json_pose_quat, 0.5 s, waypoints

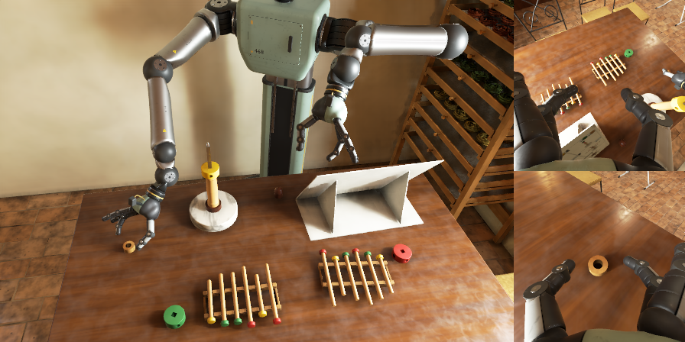R 818 -234 44, 79 -21 -58, -21 -97 7, 74, tips 0 -47 145, 23 102 129, 0 44 146, -23 103 129. L 593 279 403, 74 -7 -67, -9 -100 0, 66, tips 0 43 145, 23 -103 129, 0 -41 147, -23 -102 129. Base. Camera 1368 397 1036, -69 -25 -68, -36 93 2
{"right": {"position": [0.818, -0.234, 0.044], "rotation": [0.081, 0.885, -0.079, 0.452], "gripper": 0.074, "thumb": [0.000, -0.047, 0.145], "index": [0.023, 0.102, 0.129], "middle": [0.000, 0.044, 0.146], "ring": [-0.023, 0.103, 0.129]}, "left": {"position": [0.593, 0.279, 0.403], "rotation": [0.019, 0.914, -0.040, 0.403], "gripper": 0.066, "thumb": [0.000, 0.043, 0.145], "index": [0.023, -0.103, 0.129], "middle": [0.000, -0.041, 0.147], "ring": [-0.023, -0.102, 0.129]}, "base": [0.000, 0.000, 0.000]}

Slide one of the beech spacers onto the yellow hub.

{"right": {"position": [0.823, -0.236, 0.017], "rotation": [0.081, 0.884, -0.078, 0.453], "gripper": 0.052, "thumb": [0.000, -0.036, 0.145], "middle": [0.000, 0.033, 0.146], "ring": [-0.023, 0.102, 0.129]}, "left": {"position": [0.593, 0.280, 0.402]}}
